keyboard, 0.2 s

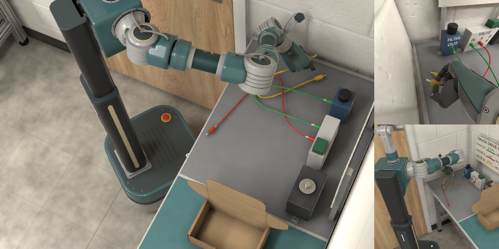R 251 1785 1126, 42 84 35, 45 14 -88, 2, tips 18 34 106, 18 57 108, 6 44 63, -10 41 56, -22 41 51. Base. Camera 1845, -9 89 45, 99 10 0

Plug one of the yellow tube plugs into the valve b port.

> a11 r11 s21 e4 j1 x2 index 1 -1 -1 ring 0 2 -1 little 0 1 -1
